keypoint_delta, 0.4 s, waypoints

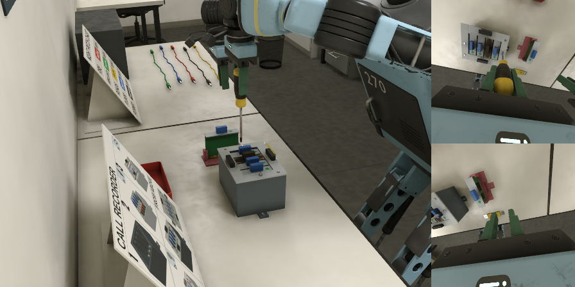R 7 500 1289, 7 100 -4, -21 6 98, 24. L 46 431 1078, 0 100 0, -26 0 97, 29. Base. Camera 702, -2 48 88, 100 4 0

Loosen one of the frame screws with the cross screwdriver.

R505502504488503509484498508 L500502501507499472492499527 B500500500
